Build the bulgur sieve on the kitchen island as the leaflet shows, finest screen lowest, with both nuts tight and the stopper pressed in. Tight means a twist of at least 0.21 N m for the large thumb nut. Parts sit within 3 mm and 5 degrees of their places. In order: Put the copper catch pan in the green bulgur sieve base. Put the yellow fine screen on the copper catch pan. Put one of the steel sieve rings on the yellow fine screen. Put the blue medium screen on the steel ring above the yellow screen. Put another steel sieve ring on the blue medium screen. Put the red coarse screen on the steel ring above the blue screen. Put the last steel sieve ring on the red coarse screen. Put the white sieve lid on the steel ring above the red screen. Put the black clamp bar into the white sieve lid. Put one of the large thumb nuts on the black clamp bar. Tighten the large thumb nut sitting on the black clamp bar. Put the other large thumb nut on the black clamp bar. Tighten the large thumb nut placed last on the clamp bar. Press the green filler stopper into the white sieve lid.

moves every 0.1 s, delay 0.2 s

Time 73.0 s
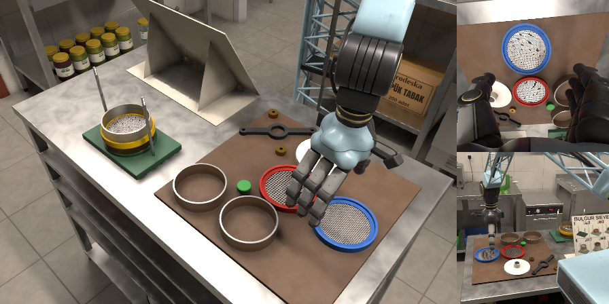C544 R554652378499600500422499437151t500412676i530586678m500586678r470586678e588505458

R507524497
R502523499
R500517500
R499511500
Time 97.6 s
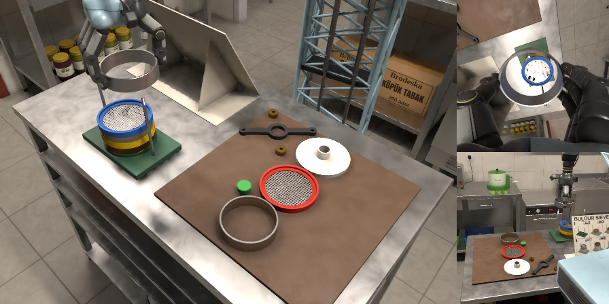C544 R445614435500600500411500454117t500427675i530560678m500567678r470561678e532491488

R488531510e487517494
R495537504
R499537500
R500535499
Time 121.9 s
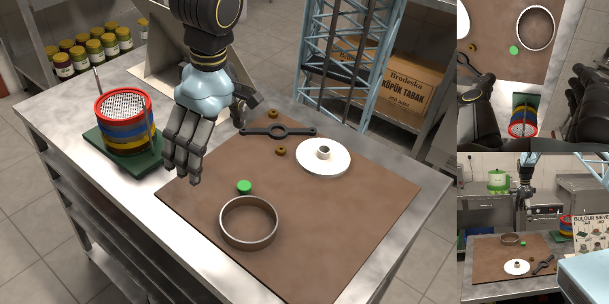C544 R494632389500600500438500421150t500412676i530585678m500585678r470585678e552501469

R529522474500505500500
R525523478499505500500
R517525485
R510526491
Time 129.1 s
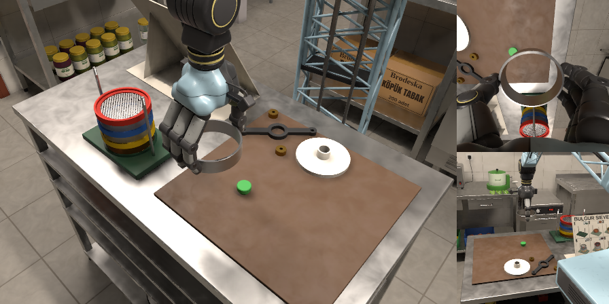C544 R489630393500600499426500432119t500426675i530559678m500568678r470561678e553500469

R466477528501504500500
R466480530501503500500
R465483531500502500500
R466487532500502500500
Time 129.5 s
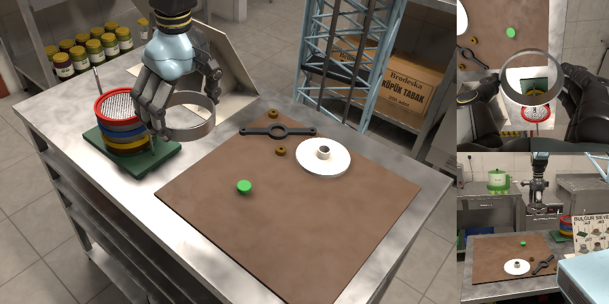C544 R476620404500600500423500436119t500426675i530559678m500568678r470561678e547494476

R464492533
R464495534501501500500
R464497534501501500500
R464497533500501500500e482500511
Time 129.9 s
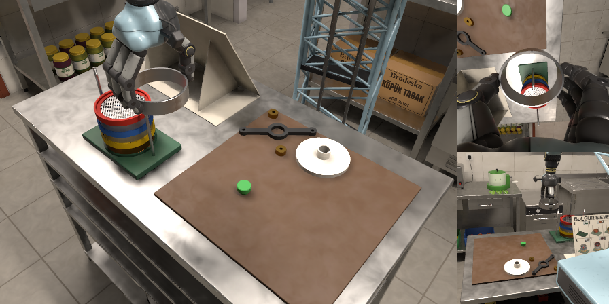C544 R462615417500600499421500438119t500426675i530559678m500568678r470561678e541490482

R464497533500501500500e482501511
R465499533500501500500e481503512
R469504531500502500500e481505511
R474511527e482506508
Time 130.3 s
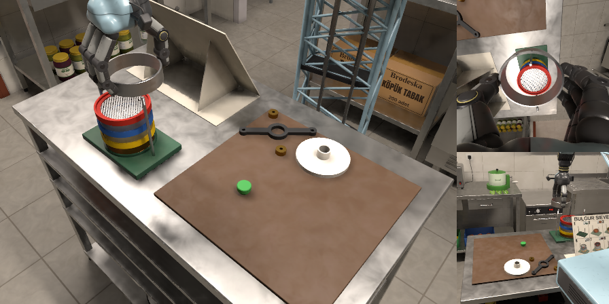C544 R448614430500600500421500439119t500426675i530559678m500568678r470561678e533490487

R481518519e484509503
R487524512e487512499
R493529505
R498529502
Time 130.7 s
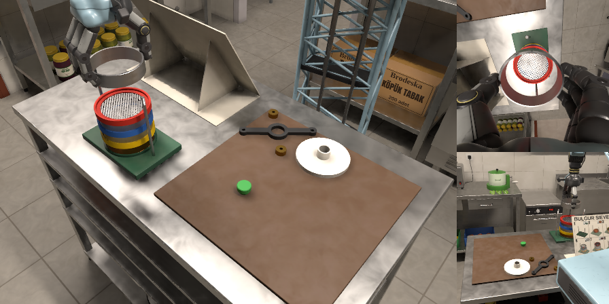C544 R437617441500600500420500441119t500426675i530559678m500568678r470561678e526493491

R500527500
R501524501
R500519501
R500515501
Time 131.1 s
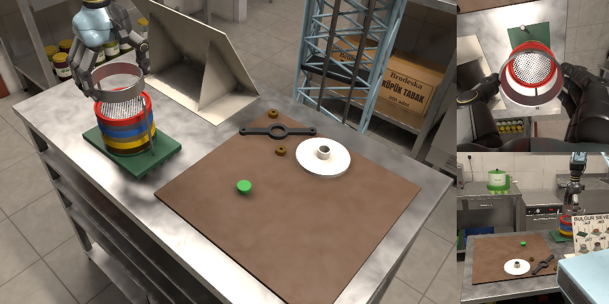C544 R435629443500600500420500441119t500426675i530559678m500568678r470561678e522499489

R500509500
R500505500
R500502500
hold
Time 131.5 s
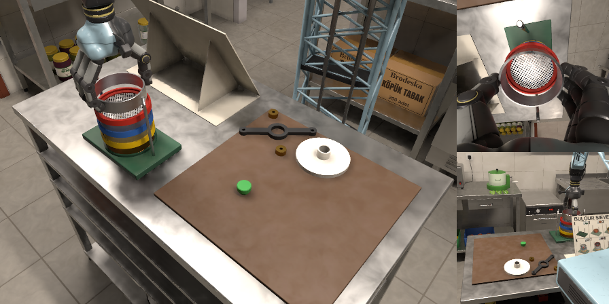C544 R435636443500600500420500441119t500426675i530559678m500568678r470561678e520502488

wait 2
R501500500
R501502499
R501504499
R501504498
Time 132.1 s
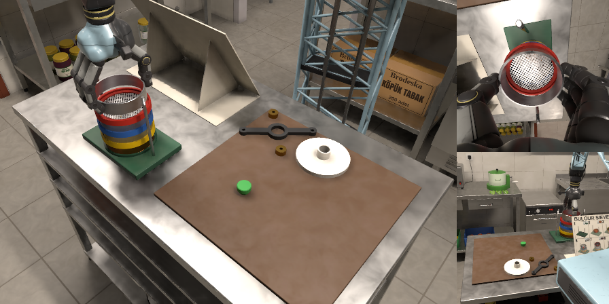C544 R435636443500600500420500441119t500426675i530559678m500568678r470561678e520502488

R501504499
R501504500
R501504501
hold
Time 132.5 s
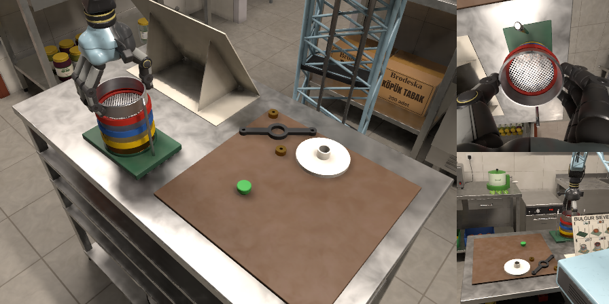C544 R436638442500600500420500440119t500426675i530559678m500568678r470561678e520503487

R500501500
R500501500
R500502500
R500502500
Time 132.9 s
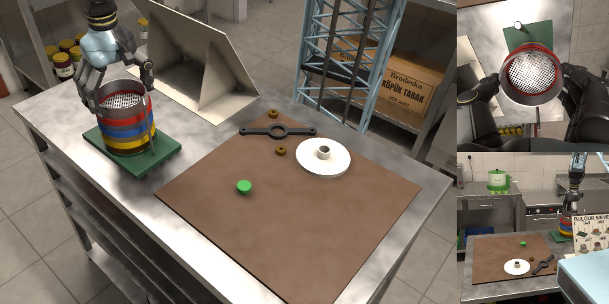C544 R436639442500600500420500441119t500426675i530559678m500568678r470561678e519504487

R500502500
R500501500
R500501500
R500502500
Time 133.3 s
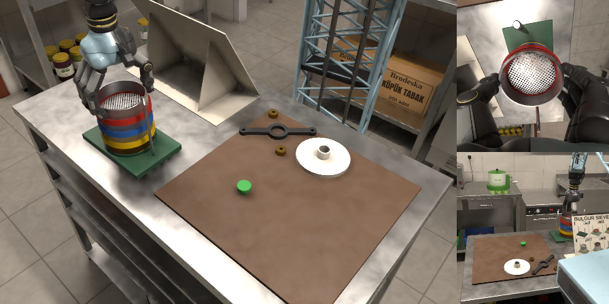C544 R436640442500600500420500441119t500426675i530559678m500568678r470561678e519504487

R500503500
R500500500
hold
hold
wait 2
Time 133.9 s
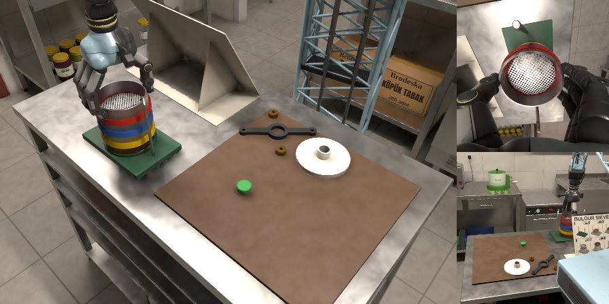C544 R436641442500600500420500441120t500425675i530560678m500568678r470561678e519504487

hold
Rt500514502i500492501m500494501r500492501
Rt500505501i500497500m500498500r500497500
Rt500499500i500501500m500501500r500501500
hold
Rt500499500i500501500m500501500r500501500
Ri500501500m500501500r500501500
Rt500498500i500503500m500503500r500503500
Rt500495500i500508500m500506500r500508500
Rt500494500i500514500m500509500r500513500
Rt500493500i500515500m500510500r500513500
Rt500494500i500513500m500510500r500512500
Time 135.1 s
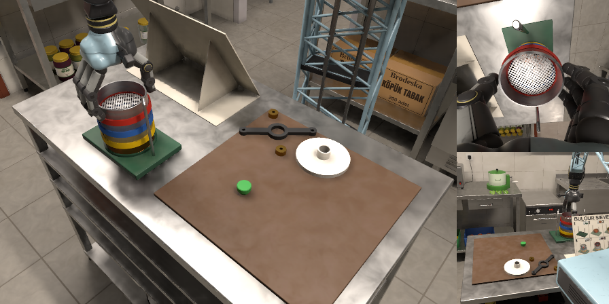C544 R436641442500600500420500441130t500421675i530566678m500574678r470568678e519505487

Rt500495501i500510500m500510500r500510500
Rt500498501i500507500m500506500r500507500
Rt500498500i500504500m500502500r500504500
Rt500499500m500498500
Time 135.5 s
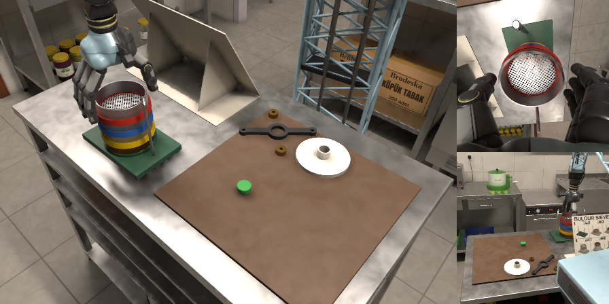C544 R436641442500600500420500441151t500413676i530583678m500587678r470583678e519505487

hold
Rm500498500
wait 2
R500491501t500504500i500496500m500497500r500496500
R500480501t500507500i500493500m500494500r500493500
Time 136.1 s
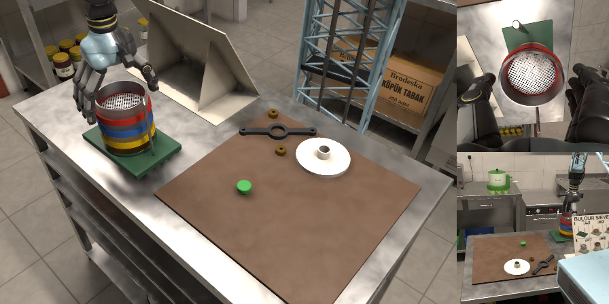C544 R436641442500600500420500441150t500412676i530586678m500585678r470586678e519505487

R501466500t500510500i500490500m500491500r500490500
R503459500t500510500i500490500m500490500r500490500
R507458497t500509500i500490500m500490500r500490500
R513463496t500507500i500489500m500489500r500489500
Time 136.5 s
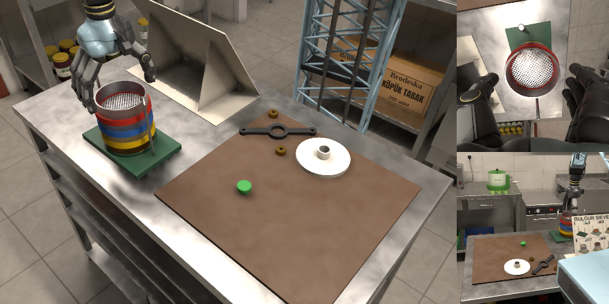C544 R436632442500600500420500440134t500420676i530577678m500577678r470577678e521501488

R522474491500499500500t500506500i500489500m500489500r500489500
R531483487500498500500t500506500i500489500m500489500r500489500
R541491484501497499500t500507500i500489500m500489500r500489500
R545495482t500508500i500488500m500488500r500488500
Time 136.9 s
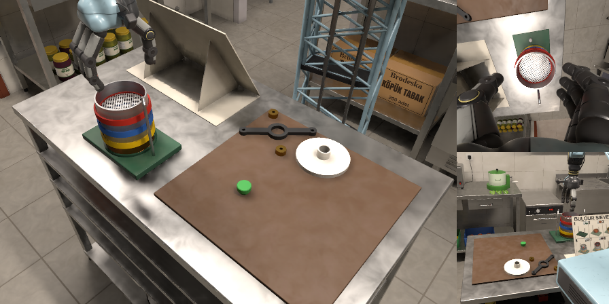C544 R442618440500600499420499440112t500429676i530564678m500564678r470564678e527491491

R546498480500498500500t500509500i500488500m500488500r500488500
R546500479500498500500t500510500i500488500m500488500r500488500
R546499480500497500500t500510500i500489500m500489500r500489500
R545500482t500510500i500495500m500495500r500495500e527491493
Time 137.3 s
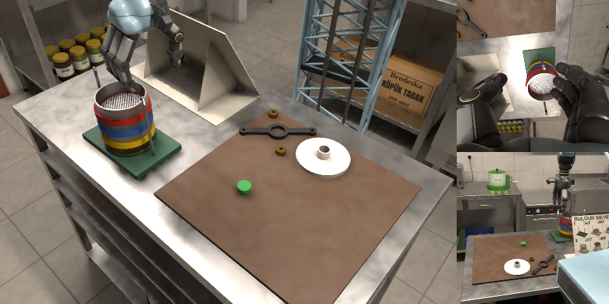C544 R460617432500600499422499437090t500437676i530550678m500550678r470550678e538485489

R546501485500498499500t500510500i500496500m500495500r500496500e527491494
R547503488500498499500t500510500
R548507492500497500500t500511500
R548510495t500502500i500497500m500497500r500497500
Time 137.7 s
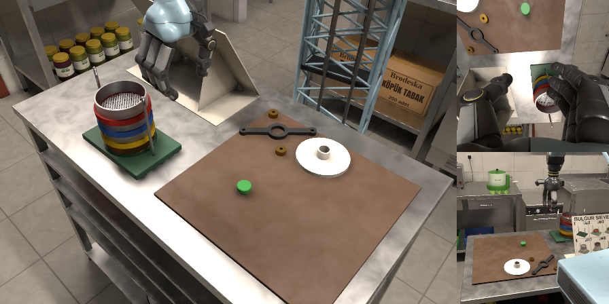C544 R478617425500600499424500435071t500448676i530542678m500542678r470542678e548481487

R549513498501498500500t500501500i500499500m500499500r500499500
R549516501501498499500t500502500
R548516502t500504499i500499500m500499500r500499500
R548515502500499500500t500509498i500496499m500497499r500496499
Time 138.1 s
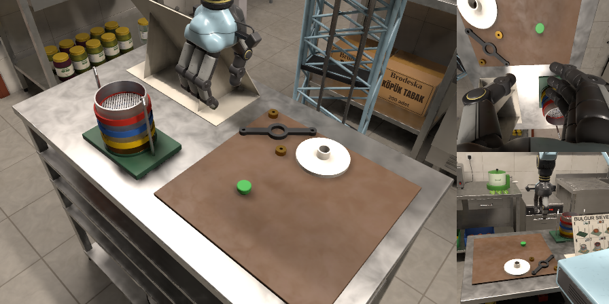C544 R498621423500600500426500433063t500453676i530540678m500540678r470540678e558477486

R548515501500498500500t500502500i500501500m500501500r500501500
R549516502i500501500r500501500
R547517502500498499500
R546517502
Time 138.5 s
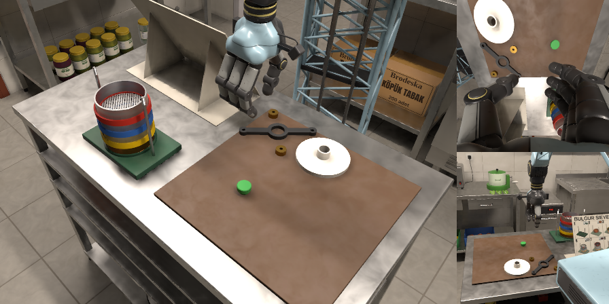C544 R517628424500600500428500431057t500459675i530539678m500539678r470539678e567475486

R546517501500498500500
R548516501500498500500
R549516503500498500500
R547517503500498500500
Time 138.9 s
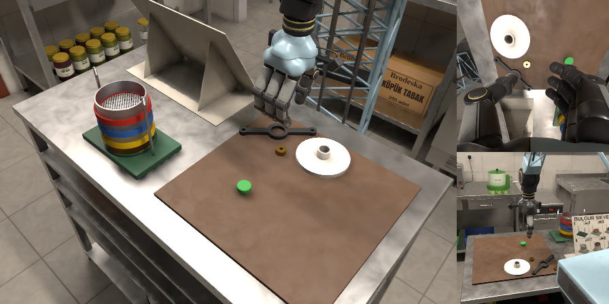C544 R535635424500600500429500429060t500457676i530540678m500540678r470540678e575475484

R542518504
R536519504500499499500
R525522503500499499500
R514525501
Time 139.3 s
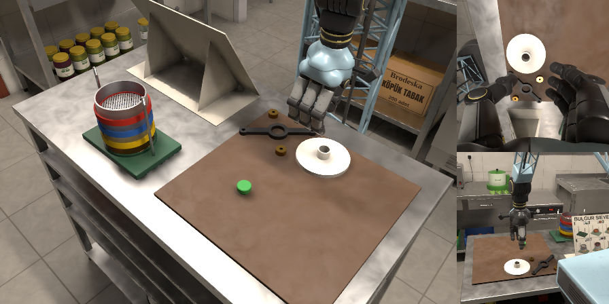C544 R553642425500600500431500428060t500457676i530540678m500540678r470540678e583475482

R506525500
R502523500
R501518502
R500515502
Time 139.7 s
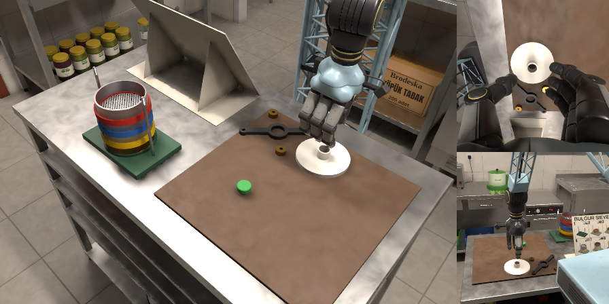C544 R559651426500600500431500427060t500457676i530540678m500540678r470540678e585480477

R499511501
R499507500
R500503500
hold
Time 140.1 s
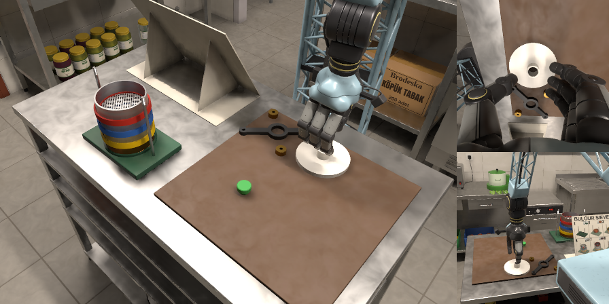C544 R559657426500600500431500427060t500457676i530540678m500540678r470540678e583484473

R500500500
hold
hold
R500502500
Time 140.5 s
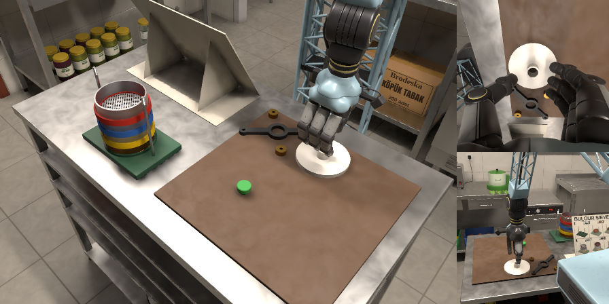C544 R559657426500600500431500427060t500457676i530540678m500540678r470540678e583485473

R500506500
R500510500
R500513499
R499515500
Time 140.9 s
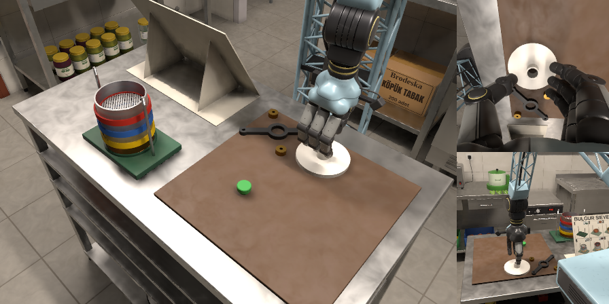C544 R559659426500600500431500427060t500457676i530540678m500540678r470540678e582486472

R498516500
R498515500
R499514500
R499511500
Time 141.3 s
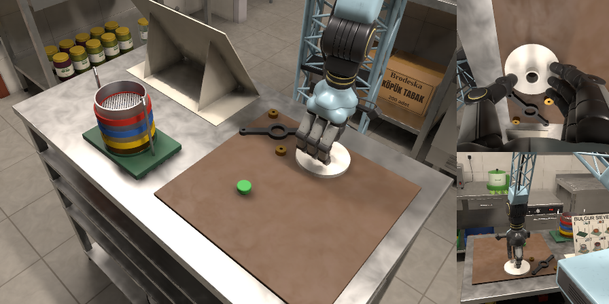C544 R559665426500600500431500427060t500457676i530540678m500540678r470540678e581490469

R499508500
R500505500
hold
R500501500
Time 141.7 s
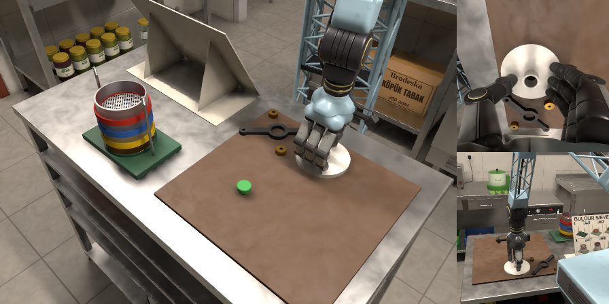C544 R558669426500600500431500427060t500457676i530540678m500540678r470540678e579493466

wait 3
Rt500502500i500499500m500498500r500499500
Rt500505500i500495500m500495500r500495500
Rt500505500
Rt500506500i500495500m500495500r500495500
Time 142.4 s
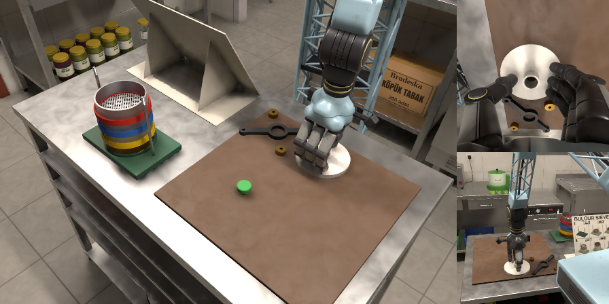C544 R558670426500600500431500427059t500458676i530540678m500540678r470540678e579494466

Rt500506500i500495500m500495500r500495500
Rt500506500i500495500m500495500r500495500
Rt500506500i500495500m500495500r500495500
Rt500506500i500495500m500495500r500495500
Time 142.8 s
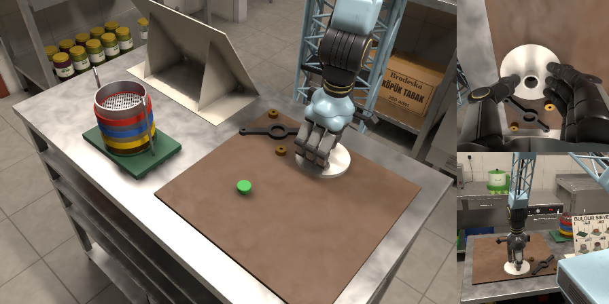C544 R558670426500600500431500427047t500464676i530533678m500534678r470533678e579494466

Rt500506500i500495500m500495500r500495500
Rt500506500i500495500m500495500r500495500
Rt500506500i500495500m500495500r500495500
Rt500501500i500495500m500495500r500495500
